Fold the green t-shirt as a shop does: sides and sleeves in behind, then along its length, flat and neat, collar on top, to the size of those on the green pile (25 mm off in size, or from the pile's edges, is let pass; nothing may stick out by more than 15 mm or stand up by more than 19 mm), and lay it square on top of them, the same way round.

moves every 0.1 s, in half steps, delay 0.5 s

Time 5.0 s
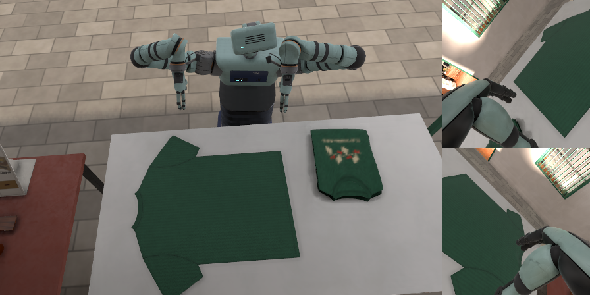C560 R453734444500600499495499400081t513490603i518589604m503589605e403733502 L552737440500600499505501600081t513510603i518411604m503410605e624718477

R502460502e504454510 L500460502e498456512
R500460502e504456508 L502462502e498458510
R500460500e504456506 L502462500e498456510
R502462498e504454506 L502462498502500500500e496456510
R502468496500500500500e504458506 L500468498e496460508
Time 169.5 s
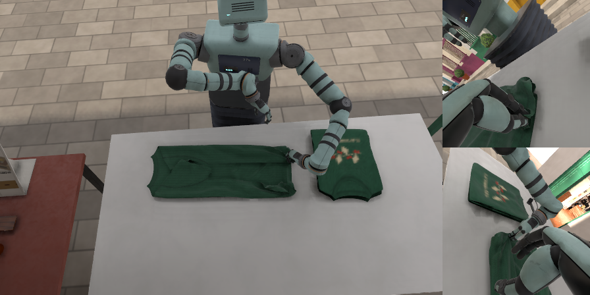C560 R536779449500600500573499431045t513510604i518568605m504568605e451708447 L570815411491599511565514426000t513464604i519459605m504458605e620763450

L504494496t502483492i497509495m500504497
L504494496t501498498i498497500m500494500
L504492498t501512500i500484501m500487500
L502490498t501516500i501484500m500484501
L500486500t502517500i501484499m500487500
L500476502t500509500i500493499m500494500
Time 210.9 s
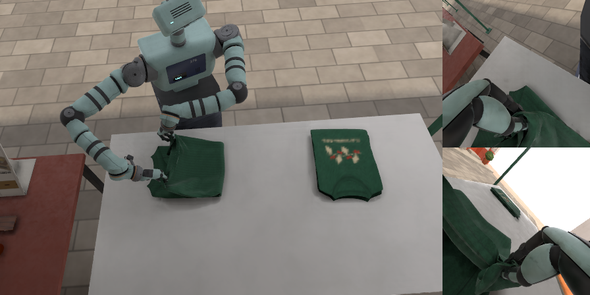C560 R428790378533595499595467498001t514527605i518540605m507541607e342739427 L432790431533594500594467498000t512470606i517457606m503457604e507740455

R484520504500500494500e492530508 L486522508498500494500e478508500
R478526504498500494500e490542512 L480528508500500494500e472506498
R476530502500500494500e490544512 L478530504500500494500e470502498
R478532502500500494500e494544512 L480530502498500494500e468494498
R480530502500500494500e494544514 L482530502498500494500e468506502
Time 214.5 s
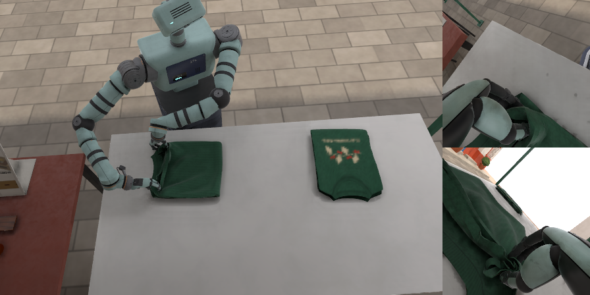C560 R413813379538592500592462499024t512521604i518556605m503558605e338766438 L418813432538593499593462498025t513479604i518442606m503442605e489752457

R474486504500500510500 L476486504500500510500e486484500
R478476502500500512500 L478476502500500512500e494480498
R484466502500500516500 L484466502498500516500e506476494
R492454502500500520500 L492454502498500520500e522466492
R500444502500500520500 L502446502500500522500e530458492
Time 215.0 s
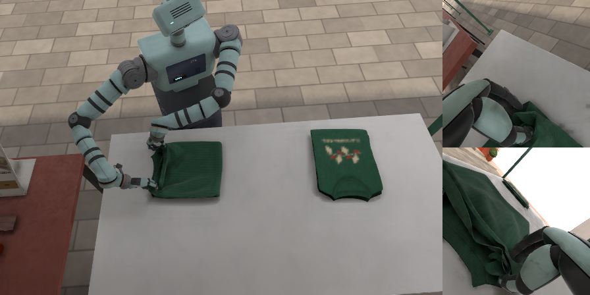C560 R408811379528596499596472498029t513518604i518560605m503560605e336760437 L413812432528596499596472498029t513481604i517440605m503440605e490750457

R502458504500500514500 L504460504502500516500e522472496
hold
hold
R500498502
hold
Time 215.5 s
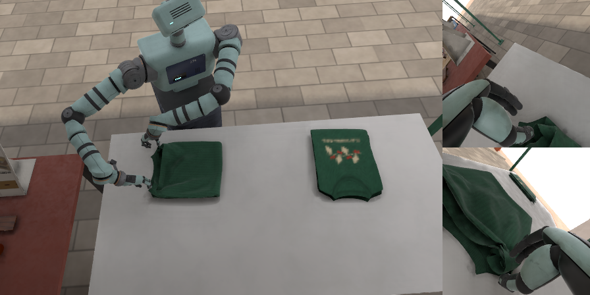C560 R402805379515599500599485498028t513519604i518560605m503560605e334750437 L407805432515599499599485498029t513481604i517440605m503440605e491743455

L502496504
hold
R504496504 L504496504
hold
hold
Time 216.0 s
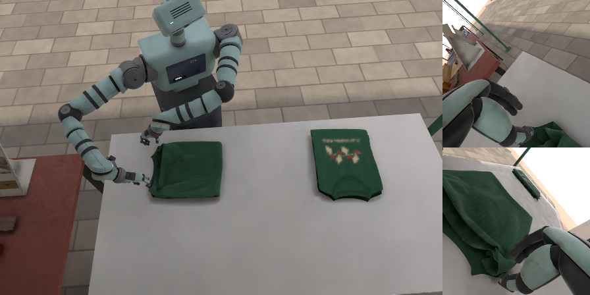C560 R402800379509600500600491498028t513519604i518560605m503560605e334745436 L407800432509600500600491498029t513481604i517440605m503440605e494739455

hold
B497496508
B492488524
B488479541
B484473553
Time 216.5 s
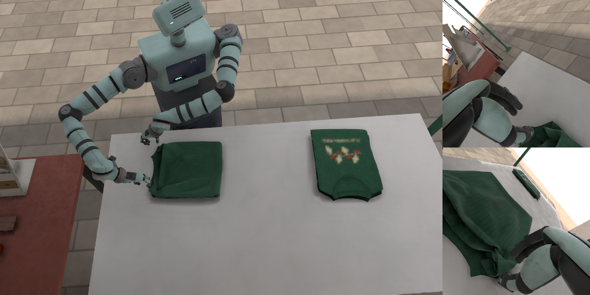C560 R403800379509600500600491498028t513519604i518560605m503560605e335746436 L408800432509600500600491498029t513481604i517440605m503440605e494738455

B483470558
B484471555
B486477545
B491485529
L506496506
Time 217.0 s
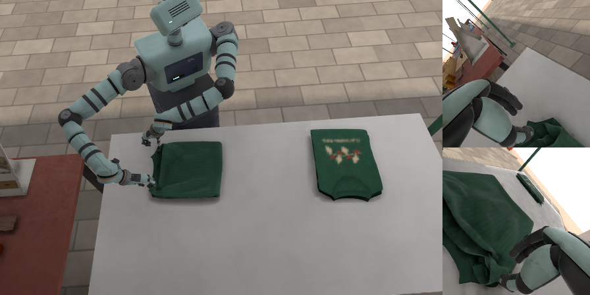C560 R409800377509600501599491507028t513519604i518560605m503560605e335746429 L409800430508600501599492507029t513481604i517440605m503440605e493738459

hold
hold
hold
hold
hold
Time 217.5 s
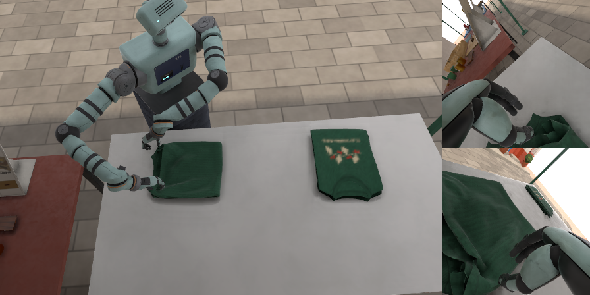C560 R418800374509600502597491523028t513519604i518560605m503560605e338746413 L410800427509600502597491523029t513481604i517440605m503440605e489739470

hold
hold
R516496506496502502500t500498500i500501500m500501500 L518496504496486502500t500502500i501499500m500499500
R528494508494504504500t500493500i500507500m500507500 L532496504492472502500t500507500i501494500m500493500
R532494508496504504500 L538494503494466504500
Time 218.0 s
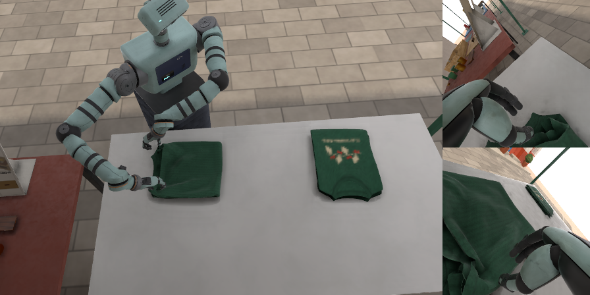C560 R418800375509600502597491523028t513519604i518560605m503560605e338746412 L410800427508600502597491523029t513481604i517440605m503440605e488738470

R532494506498504504500 L538494503496466504500
R532494506500504504500 L538496503498466504500
R532494506500504504500 L536496503500466504500
R532494506500504504500 L536496503500466504500
R534494508500504504500 L538496503498466504500
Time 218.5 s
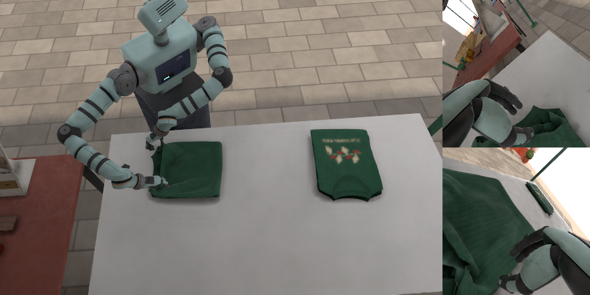C560 R422800375507600500598493521035t513516604i518563605m503563605e339746412 L414800427507600500593494536035t512484604i518437605m503436605e492735471

R534496508500504504500 L538496503498466504500e520480510
R532496506 L538496503500466504500
R532496506498504502500 L536496501500466504500
R532496506500504504500 L536496501500466504500
R532496506500504504500 L538498503500466504500
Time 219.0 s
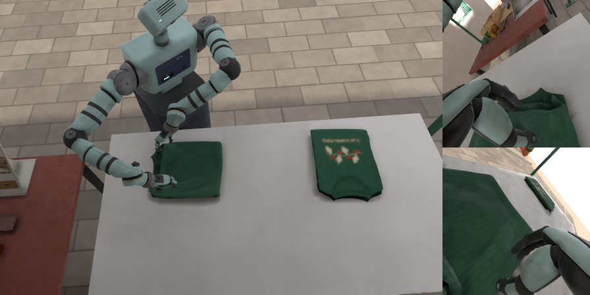C560 R431799376503600500598498517042t513512604i518567605m503567605e345748408 L425799427503600500577498564042t512488604i518434605m503433605e500726473

R532496506500504504500 L538498503502466502500
R532496508498504504500 L536498503502466502500
R532496508498504504500 L536498503500466504500
R532496506500504504500 L536498503500466504500
R532498506500504504500 L538498501502466504500
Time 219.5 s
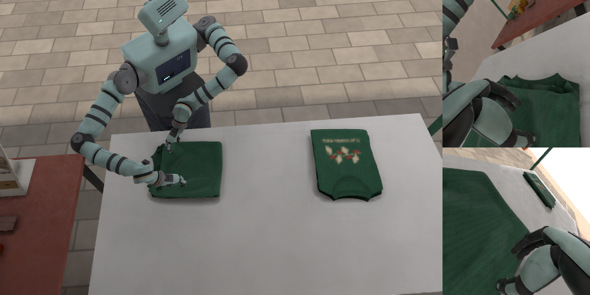C560 R440799376499600500599501514042t513512604i518567605m503567605e352750404 L435799427499600499552501585042t512488604i518434605m503433605e508724476

R532498508 L538498501502466504500
R532498508498504504500 L536500503502466502500
R532498506500504504500 L536500503502466502500
R532498506500504504500 L536500503504468504500e506492506
R532500508498504504500 L538500503504468504500
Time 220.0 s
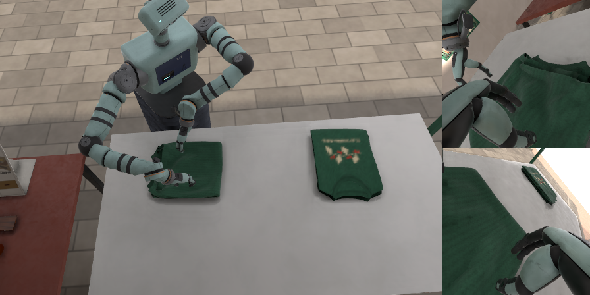C560 R449799377495600500599505510042t513512604i518567605m503567605e360752401 L445799427495600500522501598042t512488604i518434605m503433605e514725479

R532500506498504504500 L538500501502466502500
R532500506500504504500 L536500503504466502500
R532498506498504502500 L538500501504466504500
R532500508498504502500 L538502501504466504500
R532500508500504504500 L536502503504466504500
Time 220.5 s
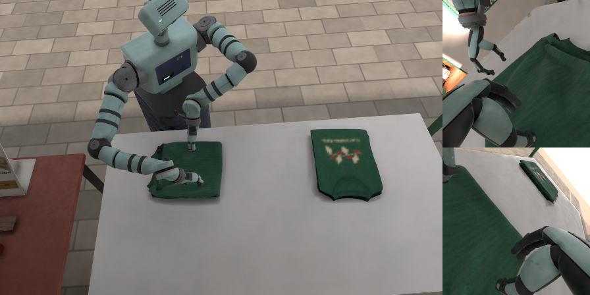C560 R458800378491600501599509507042t513512604i518567605m503567605e369753399 L455800426491600501490499599042t512488604i518434605m503433605e517725481

R532500506500504504500 L536500503504466502500
R532500506498504504500 L538502503504468502500
R532502508498504504500 L538502501504468504500
R532502506498504504500 L536502501506466504500
R532502506498504504500 L536502503506466502500
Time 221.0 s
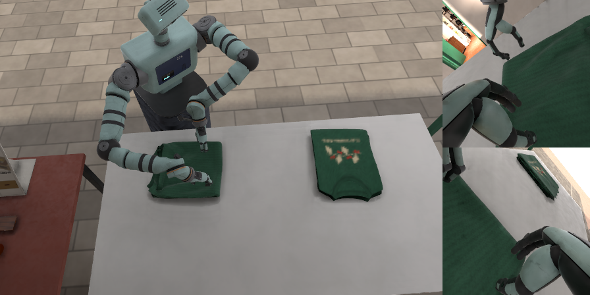C560 R466801379487599501599513503042t513512604i518567605m503567605e378754398 L466801426487599501458494591042t512488604i518434605m503433605e519723483

R532500508 L536502503506466502500
R532502508498504504500 L538502501506468504500
R532502506498504504500 L538502501506468504500
R532502508498504504500 L538502503506466502500
R530500508 L534502504506468502500
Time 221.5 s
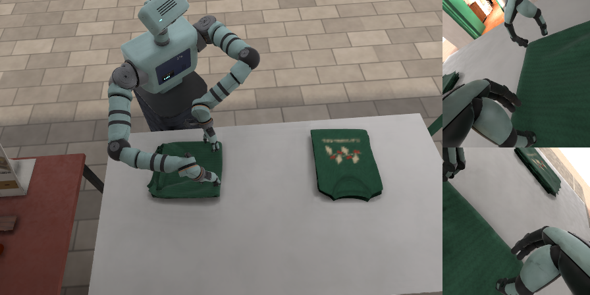C560 R475802380483599501599517499042t513512604i518567605m503567605e388754398 L476802426483599501432488572042t512488604i518434605m503433605e520722484

R518498506500502502500 L520500502504482502500
L506498502
R500496502
hold
hold
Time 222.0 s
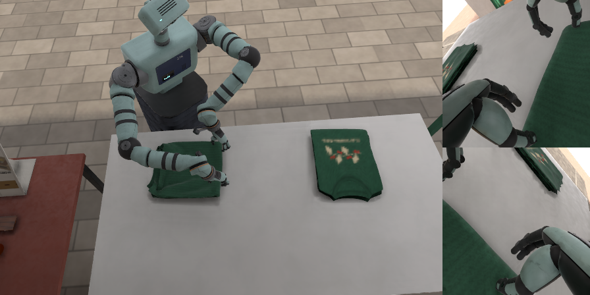C560 R484804381479598501598521496042t513512604i518567605m503567605e399754399 L486804426480598501413482547042t512488604i518434605m503433605e520721484

hold
L500498502
R498498502
hold
hold
hold
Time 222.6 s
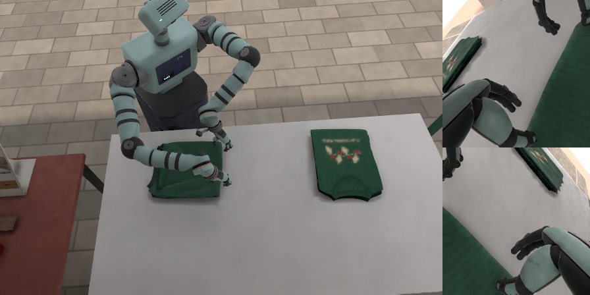C560 R486804381479598501598521495042t513512604i518567605m503567605e402754399 L488804426479598501411481542042t512488604i518434605m503433605e520721484

R500508504 L500508502
R500520504 L500520502
R498524502 L498526502
R498526502 L498526502
R498526504 L498526502
R498524504 L500524502
R498524504 L500524504
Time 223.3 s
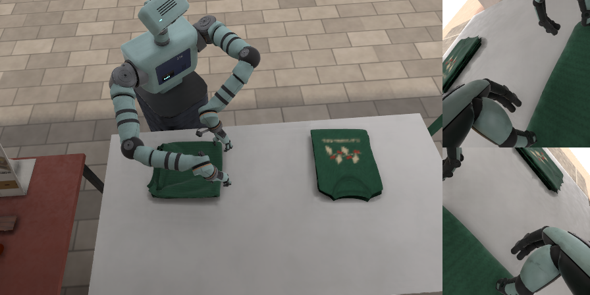C560 R485805381479598501598521495042t513512604i518567605m503567605e402755400 L488805426479598501411481542042t512488604i518434605m503433605e520722484

R500522504 L500522504
R500512504 L498512502
hold
hold
hold
